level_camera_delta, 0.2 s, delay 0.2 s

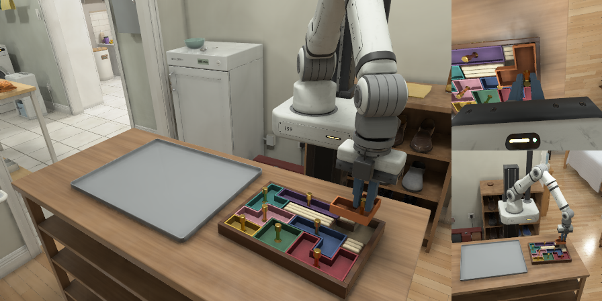R 252 410 545, 0 100 1, 77 0 -64, 12. Base. Camera 1378, -3 45 89, 100 6 0

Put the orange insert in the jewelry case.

R503528497500500500494
